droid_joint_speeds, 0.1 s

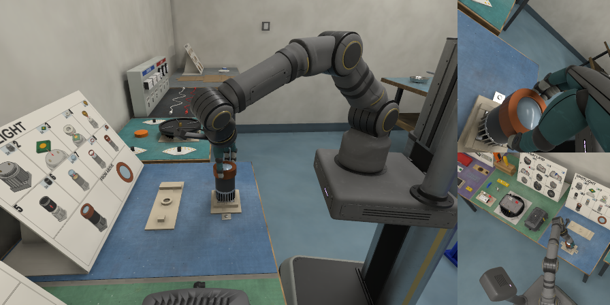R joints -36 42 0 70 -25 97 140, 460 186 931, 0 0 -100, -19 -98 0, 53, tips 11 6 104, 18 72 105, 3 72 105. Torso joints 505. Base. Camera 377 730 1256, 12 -88 -45, -99 -13 0

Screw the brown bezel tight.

[0.00, 0.00, 0.00, 0.00, 0.00, 0.00, 0.00, 0.51, -0.042, -0.068, -0.001, 0.004, 0.032, 0.003, 0.000, 0.025, 0.000, 0.000, 0.000, 0.000, 0.00]
